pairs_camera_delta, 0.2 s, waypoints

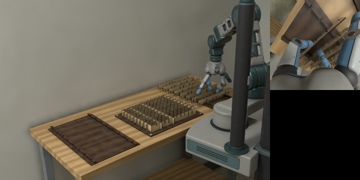R 424 -5 1893, 5 93 37, -60 -27 75, 26, tips 0 -22 157, 124 0 138, 0 22 158, -124 0 138. Base. Camera 776, -4 -93 -37

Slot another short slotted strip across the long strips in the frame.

position x=+0 y=+7 z=+3 grip=-10 thumb thumb_x=+0 thumb_y=+5 thumb_z=+0 index index_x=-1 index_y=+0 index_z=+0 middle middle_x=+0 middle_y=-6 middle_z=+0 ring ring_x=+0 ring_y=+0 ring_z=+0 | base forward=+0 left=+0 turn_left=+0.0
